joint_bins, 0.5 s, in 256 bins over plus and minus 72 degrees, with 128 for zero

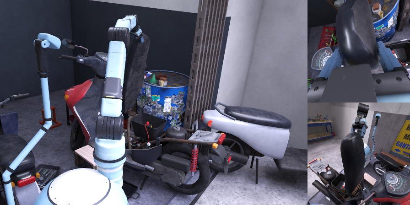R joints -41 27 -4 62 -6 44 34, 856 511 1327, 64 36 -68, 21 -93 -29, 79. Camera -631 -955 1674, 70 59 -39, 66 -74 7

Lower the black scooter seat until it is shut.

158 116 144 156 159 106 100 191
